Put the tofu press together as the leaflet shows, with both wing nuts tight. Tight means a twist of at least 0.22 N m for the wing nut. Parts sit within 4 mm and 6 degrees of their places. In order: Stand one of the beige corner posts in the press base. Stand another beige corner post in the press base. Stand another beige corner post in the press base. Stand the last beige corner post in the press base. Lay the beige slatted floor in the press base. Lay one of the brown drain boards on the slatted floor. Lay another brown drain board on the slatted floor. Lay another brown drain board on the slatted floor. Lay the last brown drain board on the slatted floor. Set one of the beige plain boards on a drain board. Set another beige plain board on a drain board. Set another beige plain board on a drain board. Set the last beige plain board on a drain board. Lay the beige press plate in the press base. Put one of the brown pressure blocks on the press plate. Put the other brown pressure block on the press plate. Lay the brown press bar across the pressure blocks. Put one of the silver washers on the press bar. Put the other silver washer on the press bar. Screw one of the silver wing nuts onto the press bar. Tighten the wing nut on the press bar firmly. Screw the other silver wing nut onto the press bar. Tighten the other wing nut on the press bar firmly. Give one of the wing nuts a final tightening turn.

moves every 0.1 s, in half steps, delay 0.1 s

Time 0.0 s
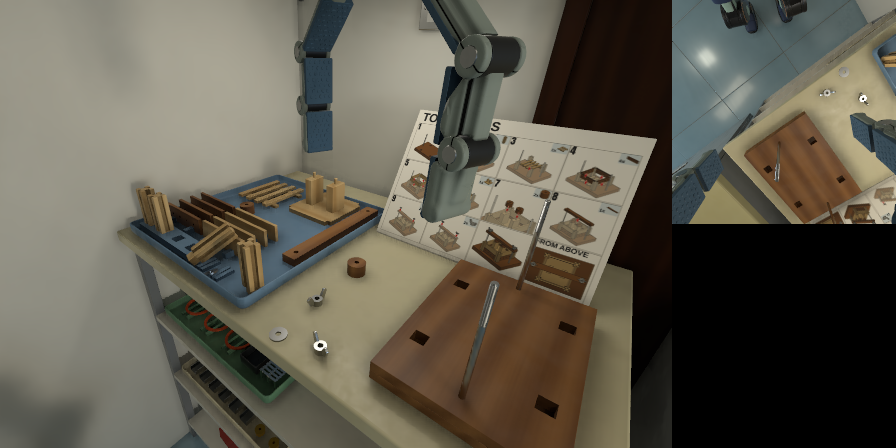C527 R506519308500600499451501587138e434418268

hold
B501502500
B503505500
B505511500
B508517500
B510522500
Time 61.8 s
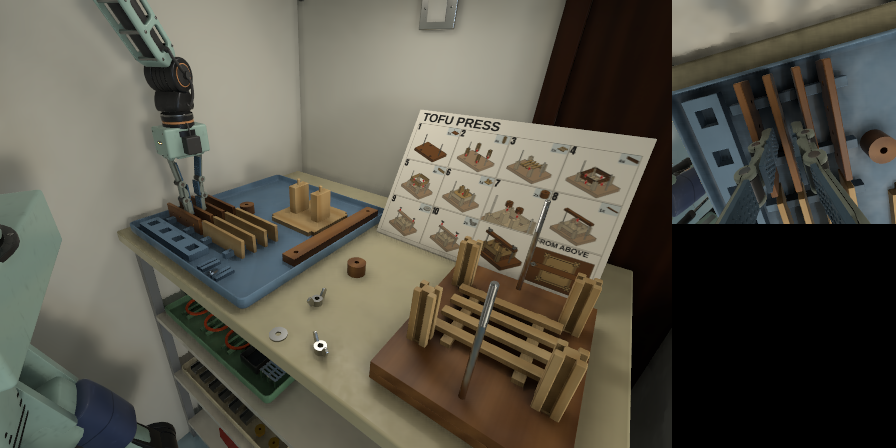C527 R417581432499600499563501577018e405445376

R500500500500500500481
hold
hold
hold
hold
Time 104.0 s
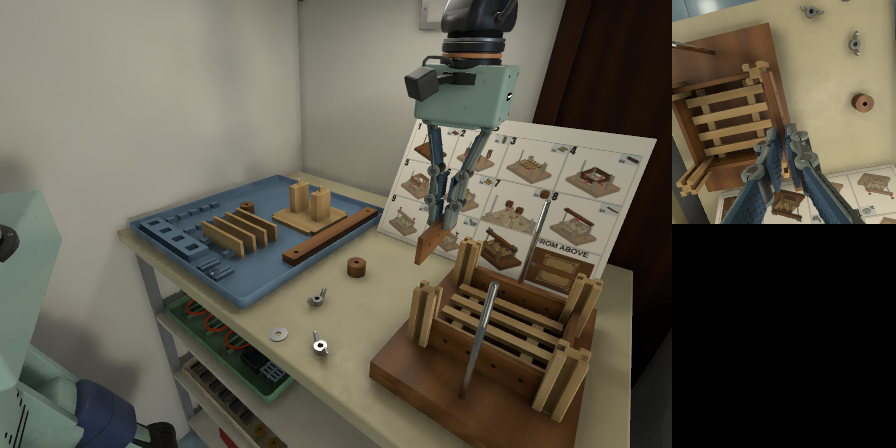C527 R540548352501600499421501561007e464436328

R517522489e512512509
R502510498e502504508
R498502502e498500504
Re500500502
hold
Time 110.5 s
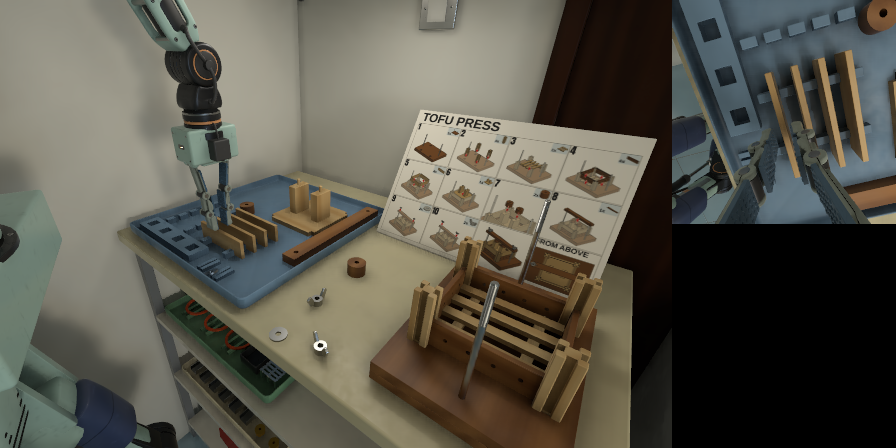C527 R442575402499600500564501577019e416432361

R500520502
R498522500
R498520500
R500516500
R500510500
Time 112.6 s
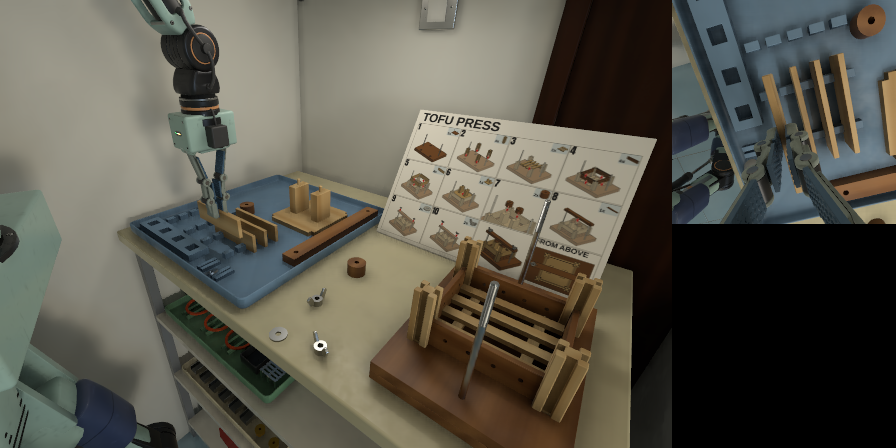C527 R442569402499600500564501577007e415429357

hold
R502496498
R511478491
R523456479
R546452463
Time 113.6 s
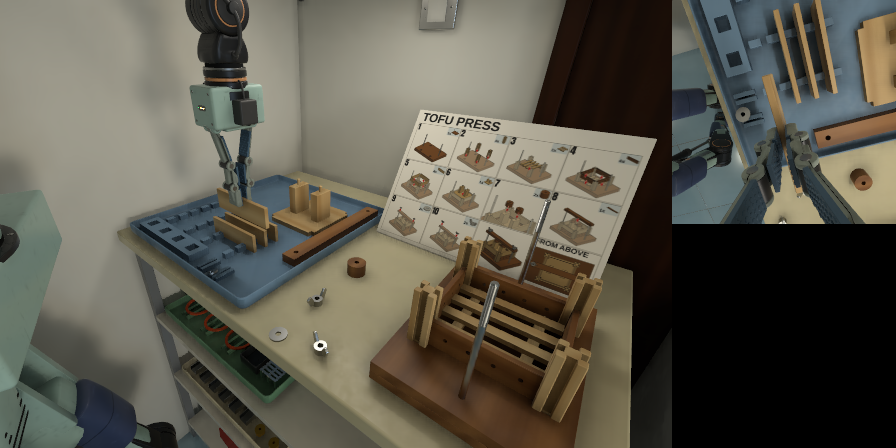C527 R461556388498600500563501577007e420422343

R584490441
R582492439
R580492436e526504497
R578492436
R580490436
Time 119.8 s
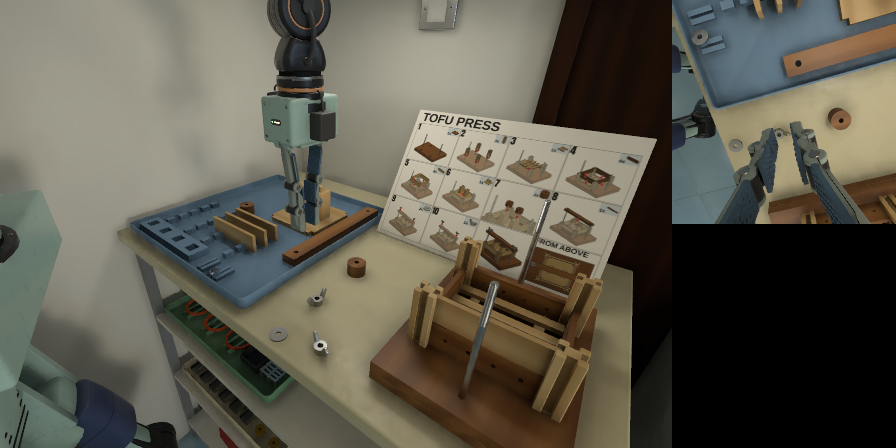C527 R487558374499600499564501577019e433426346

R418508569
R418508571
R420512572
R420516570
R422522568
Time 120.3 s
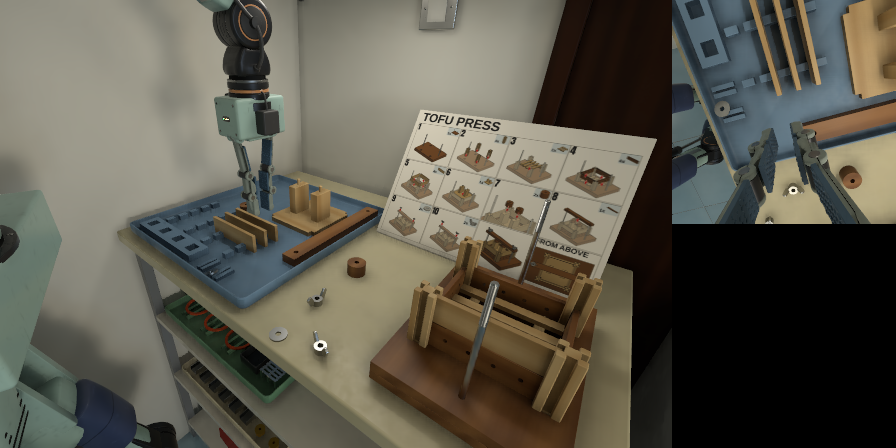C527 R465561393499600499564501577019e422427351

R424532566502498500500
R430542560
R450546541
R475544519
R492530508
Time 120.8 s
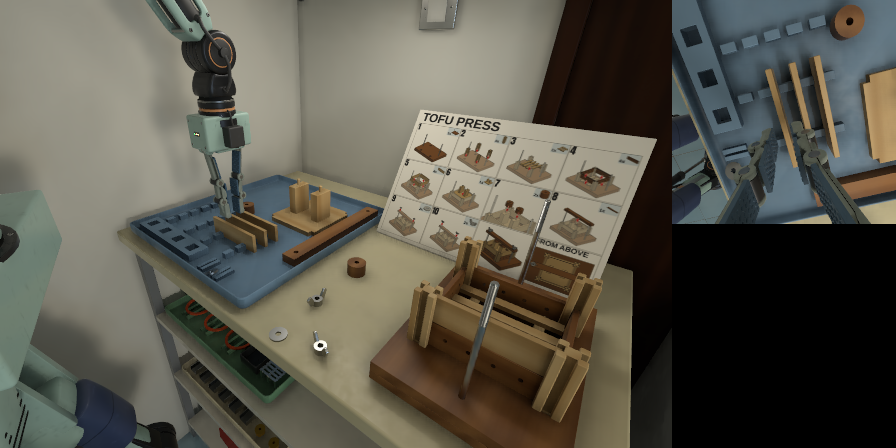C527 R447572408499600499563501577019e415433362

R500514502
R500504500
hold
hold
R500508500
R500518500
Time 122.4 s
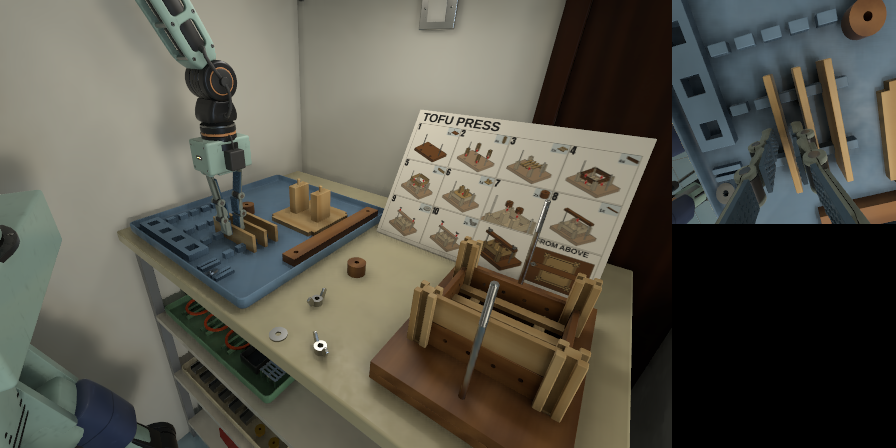C527 R447581408499600500563501577015e417438369

hold
hold
hold
R500492500
R502476500
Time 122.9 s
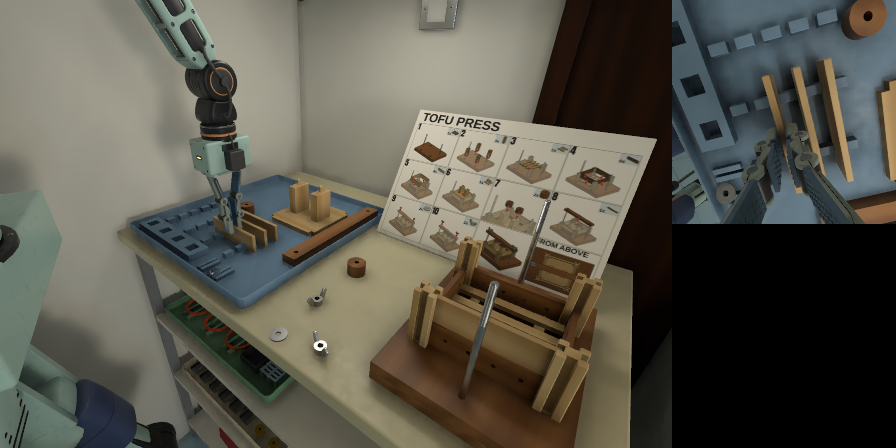C527 R447581408499600500563501577007e417438369

R500454500
R498436500
R498444500
R500472500
hold
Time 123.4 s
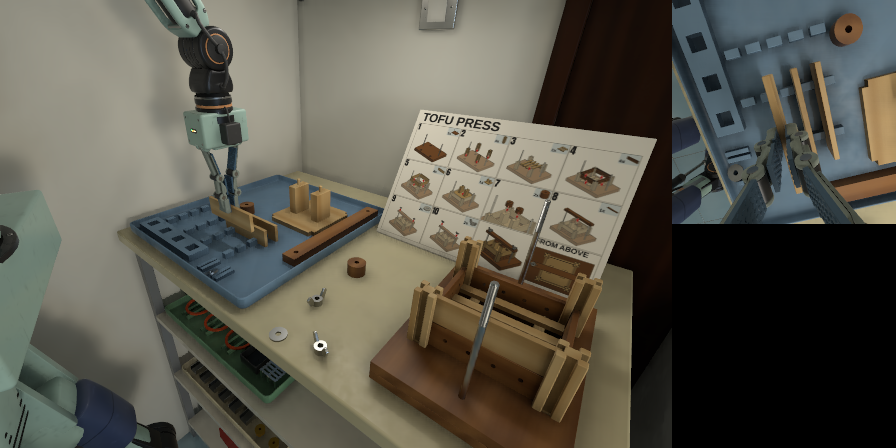C527 R446569408499600500563500577007e414432361

hold
hold
R514476493
R533454484
R558452473
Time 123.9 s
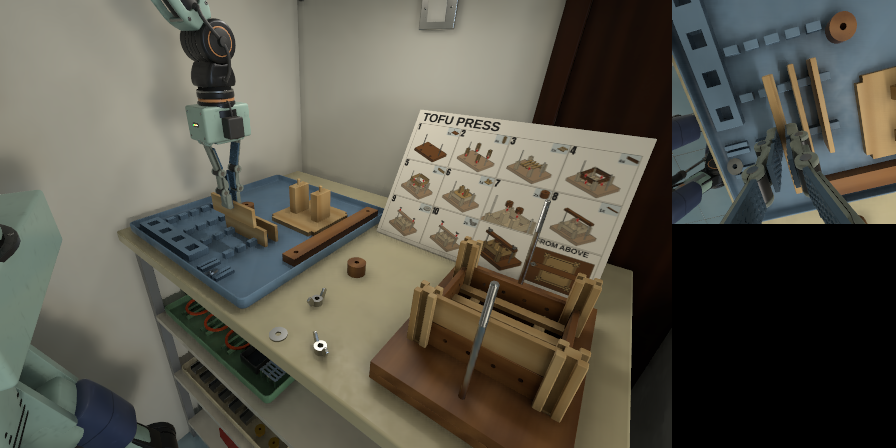C527 R449565407499600500563500577007e414431360

R582462467
R592470461498500502500
R595474457
R595482457e532502496
R597488455
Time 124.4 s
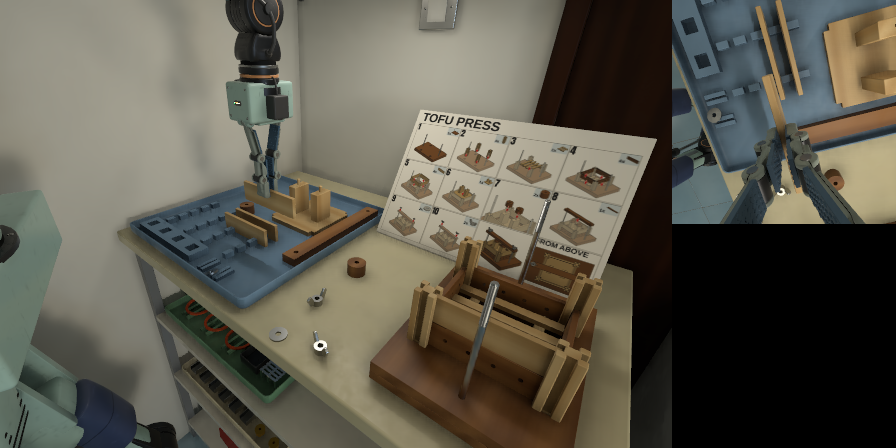C527 R472555397498600500563502577007e423427353

R597492457
R599490454
R597490455
R594490459
R594490461
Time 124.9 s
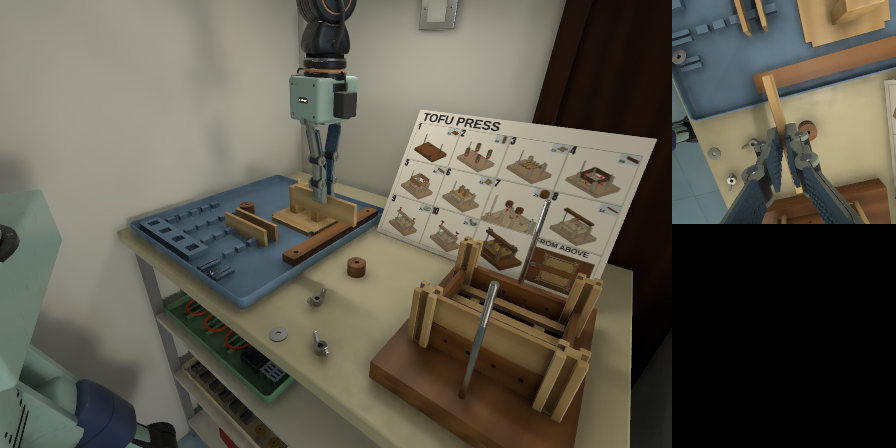C527 R499553385498600499563502577007e435430352

R596490459
R597488457
R597486455500502500500
R597486455
R595490457
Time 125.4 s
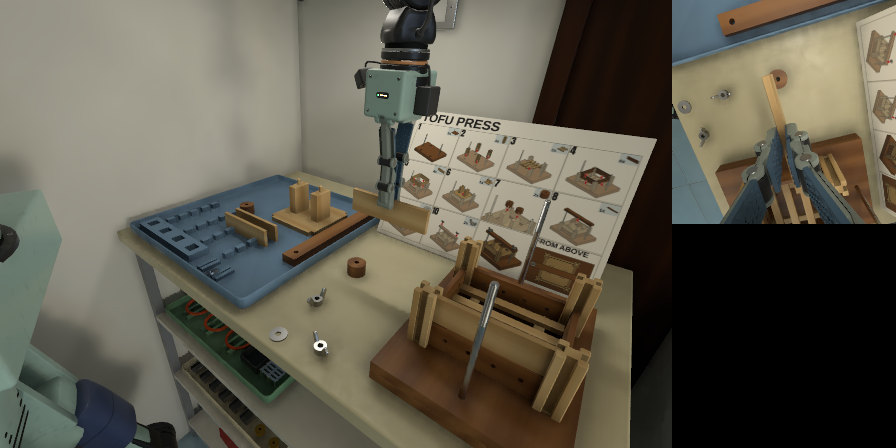C527 R526549373497600499564502577007e450437352

R595490457
R597492455
R597494457
R598494460
R598498460
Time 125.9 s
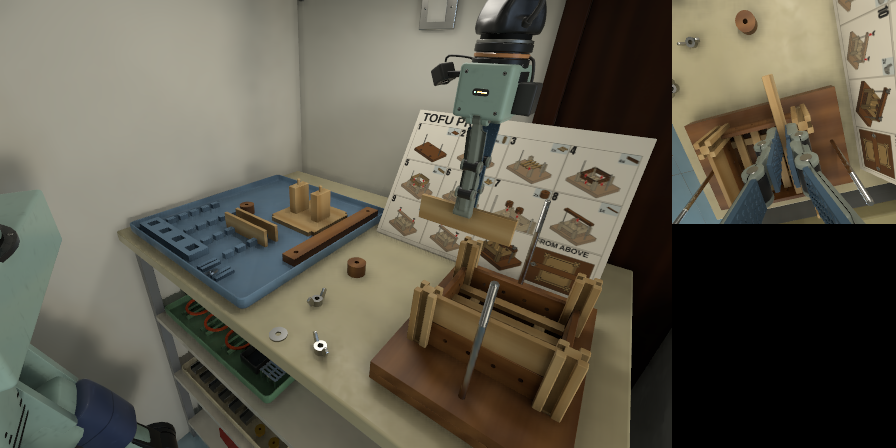C527 R552547361497600499564503577007e469449348

R594506459
R572518468
R545528481500500498500
R521522491
R508510498
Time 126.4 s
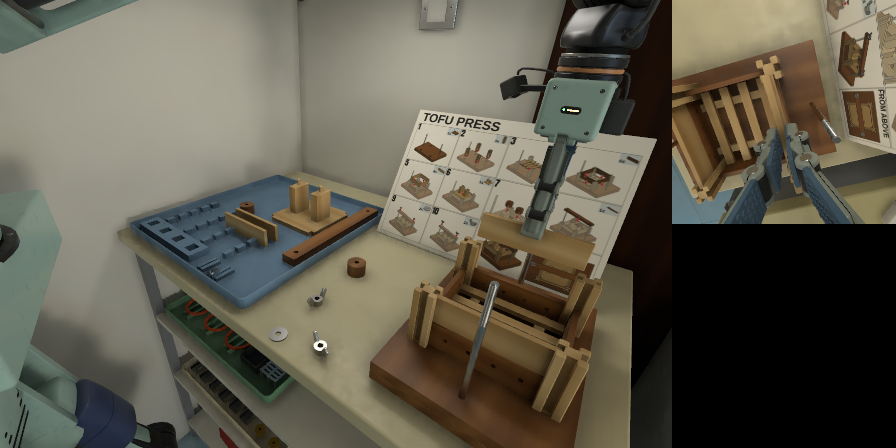C527 R571551353497600499564503577007e486468340

R502502500
hold
hold
hold
R494504498500500498500
R492508498
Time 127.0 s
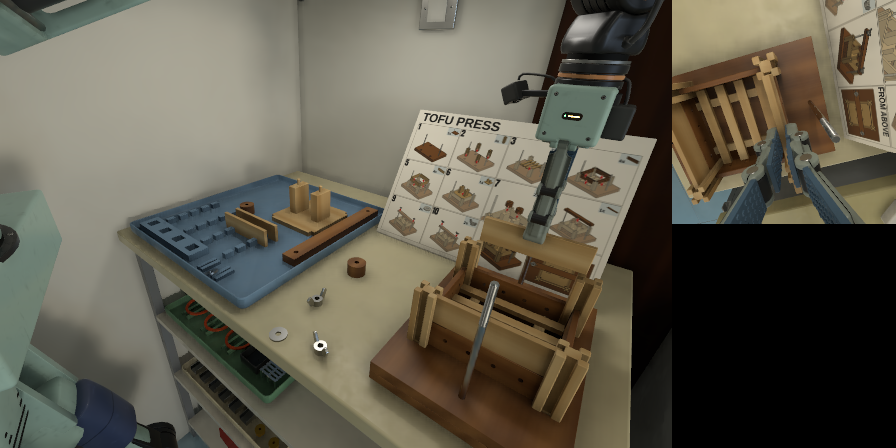C527 R572552353498600499564502577007e486469340

R496508500
R500508500
R500512500
R500514500
R500526500
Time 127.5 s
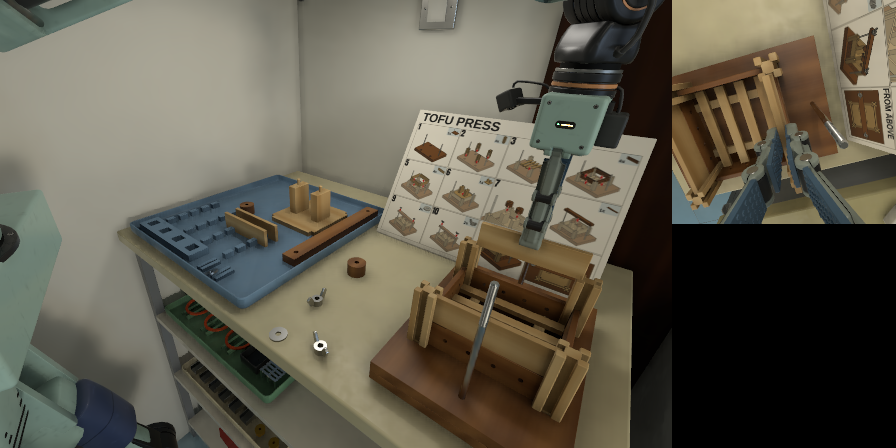C527 R571554352499600499564502577007e485468341

R500538500
R500540500
R502536500
R502524500
R500512500
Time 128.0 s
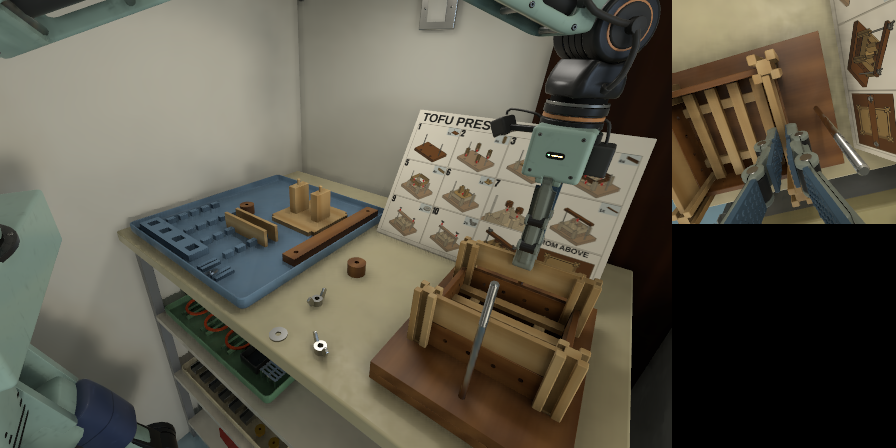C527 R571563352498600499564502577007e487472341

hold
hold
R500504500500500500500
hold
R500504500500500500515
R500504500500500500513
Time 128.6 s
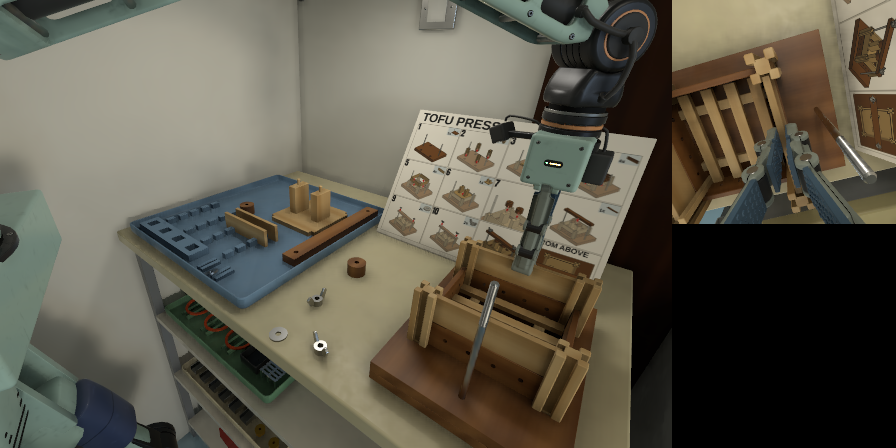C527 R571565352499600499564501577007e487472341

hold
hold
hold
hold
R496470504
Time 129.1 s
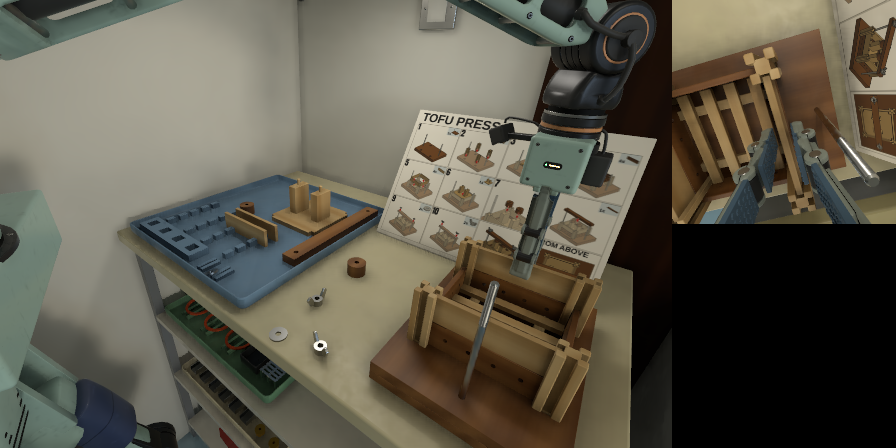C527 R571565352499600499564501577020e487472341

R485442509
R456440526500500500503
R427458542e438428537
R413476553
R407490555500500500496
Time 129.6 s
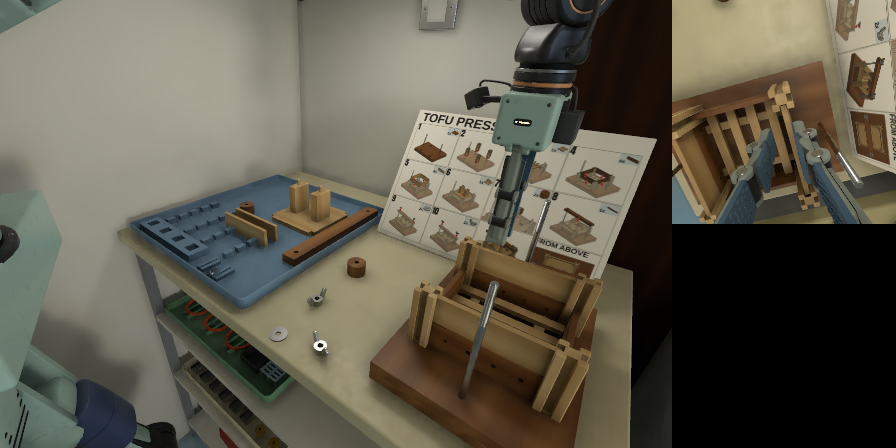C527 R560553359499600500564501577023e478459345

R407502553
R407506557
R407510557
R407510555
R409510553
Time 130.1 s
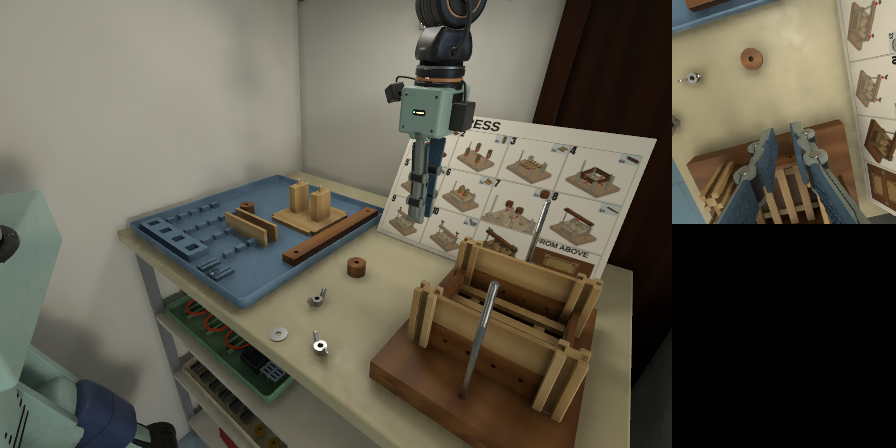C527 R534555375500600500564500577019e459445353

R409512553
R407512553
R409510553
R407510555
R407510559
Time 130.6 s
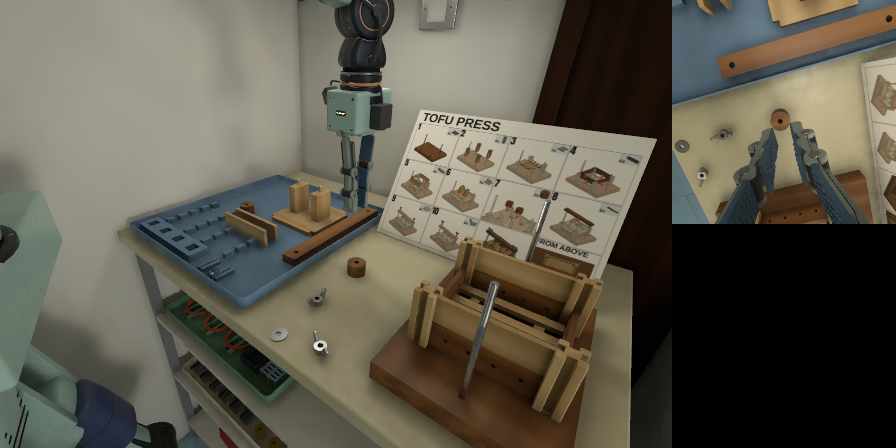C527 R508558389500600500564500577019e444438357

R407508557
R407508555
R405512555
R407514557
R409516555500498502500
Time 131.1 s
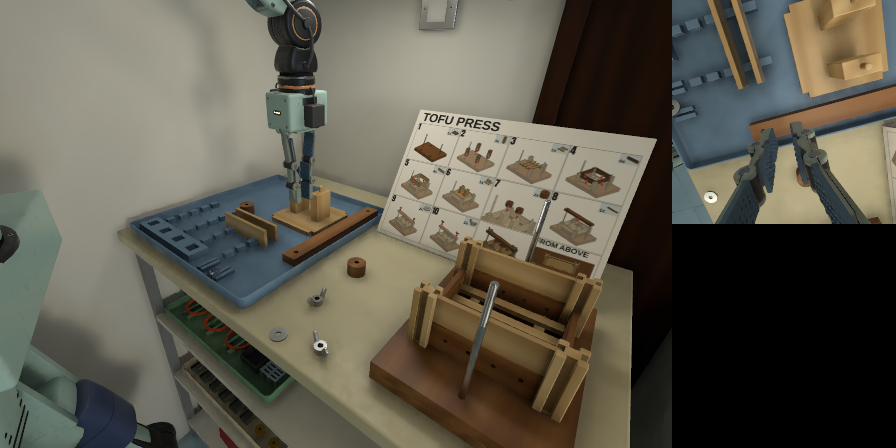C527 R482561405500600500564501577019e430435361

R407520553e452508525
R411530551
R417540549
R444546533
R471546516
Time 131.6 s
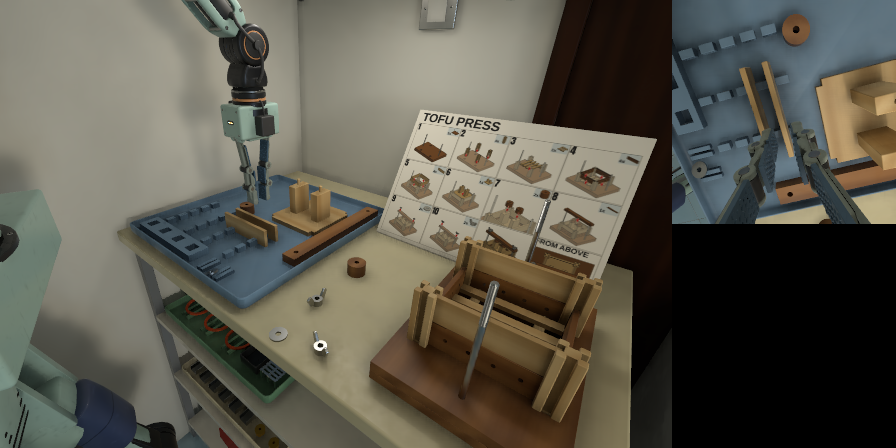C527 R458569419499600499563501577019e418438369

R490532505
R498514502
hold
hold
hold
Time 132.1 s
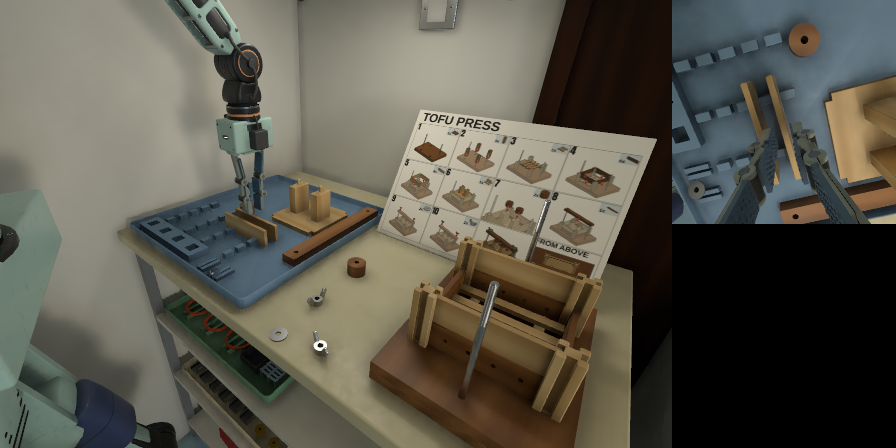C527 R456575420499600499563501577019e417442373

R502508500
R502516498
R502522500
R500524500
R500520500
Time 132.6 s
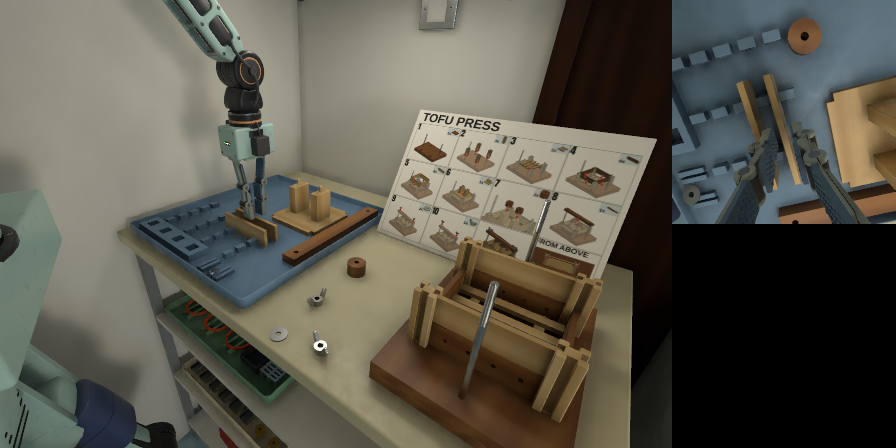C527 R456578420499600499563501577019e418443374

R500516500
R500508502
hold
hold
R500500500500500500481
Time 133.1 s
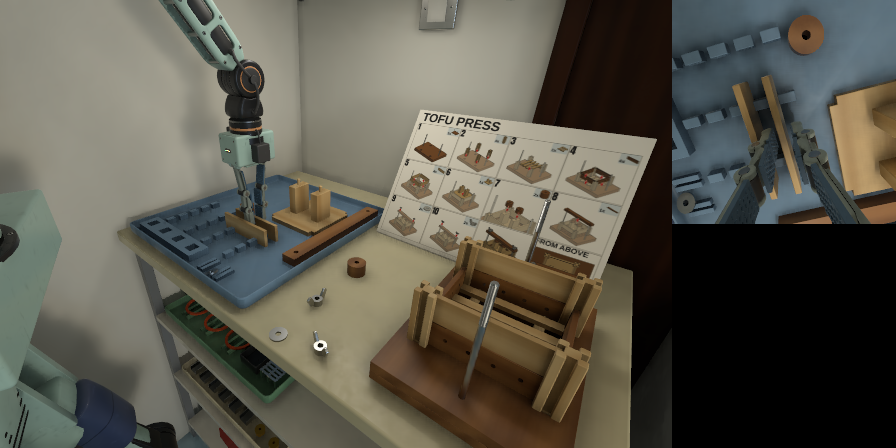C527 R456581420499600500563501577019e419445376

hold
hold
hold
hold
hold
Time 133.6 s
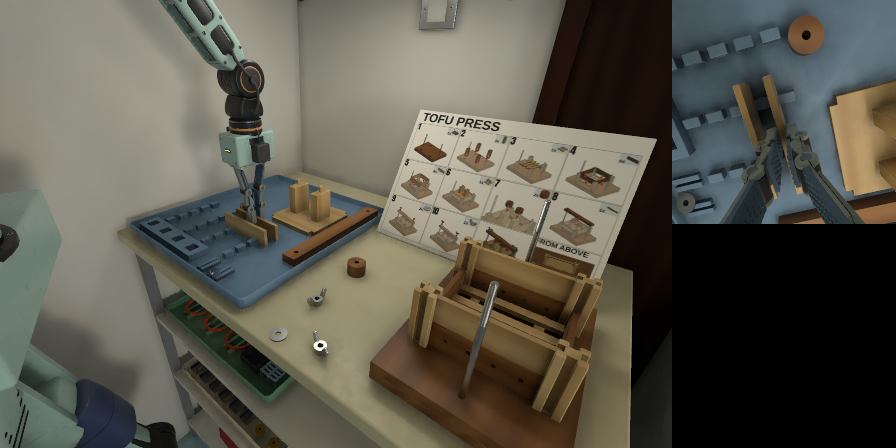C527 R456581420499600500563501577007e419445376

R500492500
R502476500
R502456500
R500438500
R498446500
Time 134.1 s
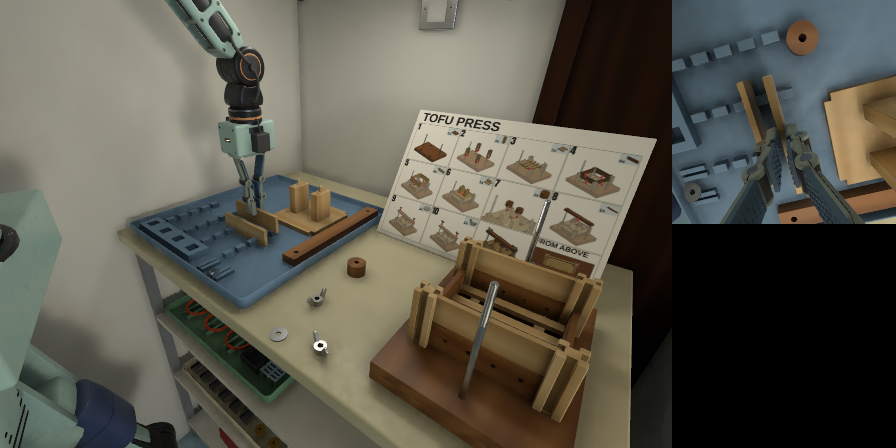C527 R456574420499600500563501577007e418443373

R498474498
R500496500
hold
hold
R513476491500496500500
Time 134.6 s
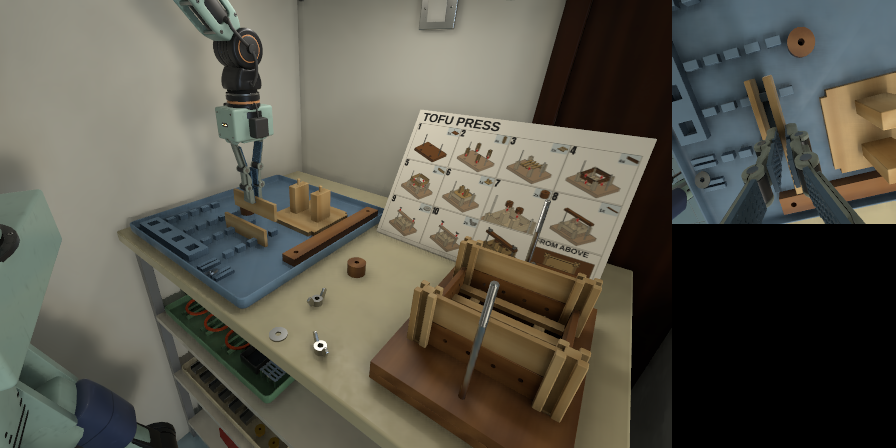C527 R456569420499600499563501577007e416439370

R529452476500490500500
R551450455500482500500
R568462440500476500500
R578472434500474500500
R580478434498472500500
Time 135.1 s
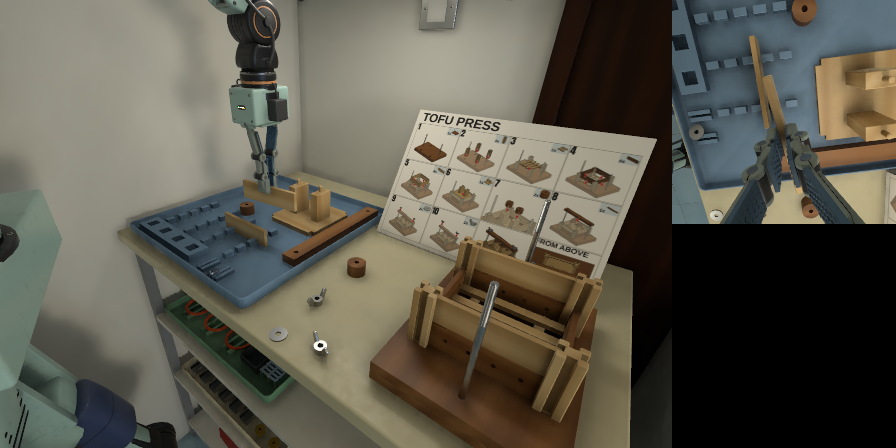C527 R469558410499600500551500586007e421433361

R582486435498468500500
R582488433500468498500
R586490431500468498500
R586490433500466500500
R586490437500466500500
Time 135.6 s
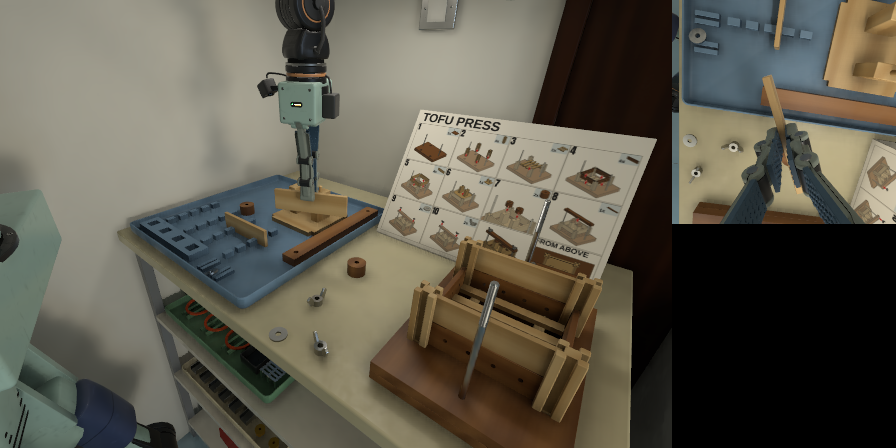C527 R492555391499600500523500597007e434430352

R588488435500466498500
R588488435500464498500
R586490435498464498500
R584492433498466500500
R582490433500466500500
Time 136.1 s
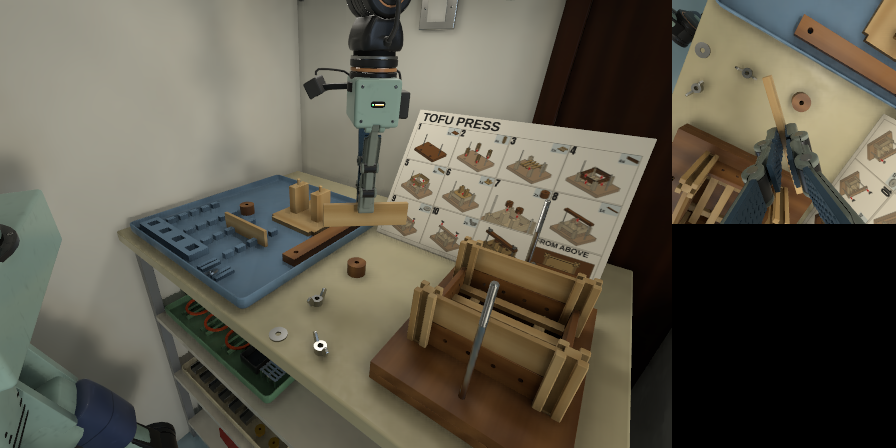C527 R516552373499600499489501599007e447432345

R584490431502464498500
R584490431500464498500
R584490431500466498500e551528477
R584490433500466500500
R584490433500468500500
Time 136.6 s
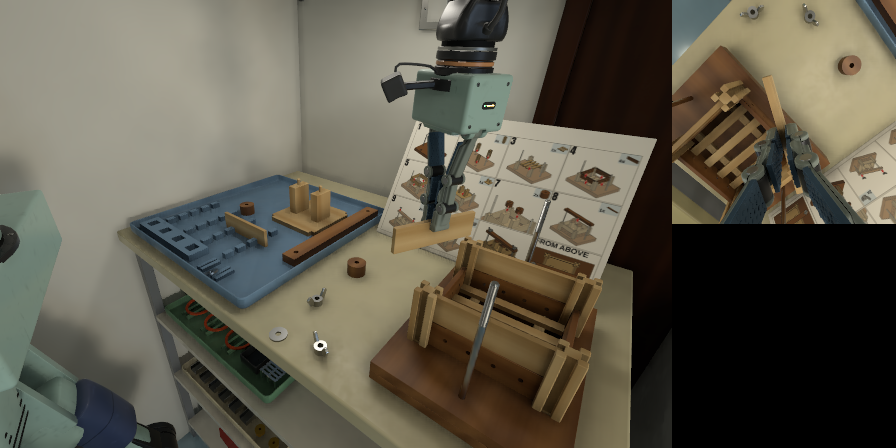C527 R539549354499600500457500590007e462437337

R584492433500468498500
R582496433500468498500
R580496432500470498500
R582498435500472498500
R580504436500474498500
